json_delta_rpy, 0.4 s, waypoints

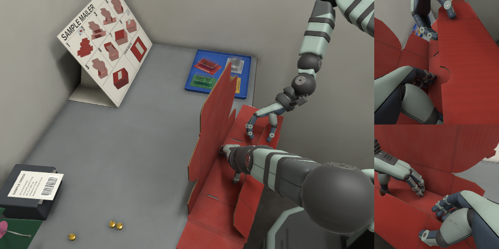R 399 -98 804, 0 70 -71, 99 -10 -10, 38, tips 13 15 105, 17 66 106, 4 66 105, -11 66 102. L 474 13 774, 11 1 -99, -31 95 -2, 81, tips 13 7 103, 18 -89 104, 4 -88 106, -10 -90 102. Base. Camera 507 538 1504, 13 -67 -73, -98 -21 2

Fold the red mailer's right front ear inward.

{"right": {"position": {"x": -16.4, "y": 3.5, "z": -8.6}, "rotation": {"roll": -12.5, "pitch": -0.9, "yaw": -2.3}, "grip": 0.50, "thumb": {"thumb_x": -2.1, "thumb_y": -1.3, "thumb_z": -0.9}, "index": {"index_x": 0.0, "index_y": 0.3, "index_z": 0.0}, "middle": {"middle_x": 0.0, "middle_y": 0.1, "middle_z": 0.0}, "ring": {"ring_x": 0.0, "ring_y": 0.9, "ring_z": 0.0}}, "left": {"position": {"x": -1.8, "y": 1.6, "z": -4.2}, "rotation": {"roll": -1.5, "pitch": -0.4, "yaw": 0.0}, "thumb": {"thumb_x": 1.0, "thumb_y": 0.0, "thumb_z": 0.0}, "index": {"index_x": 0.1, "index_y": -0.6, "index_z": -0.3}, "middle": {"middle_x": -0.4, "middle_y": -1.1, "middle_z": -1.0}, "ring": {"ring_x": 0.1, "ring_y": 0.1, "ring_z": 0.2}}, "base": {"forward": -0.1, "left": 0.1, "turn_left": 0.0}}
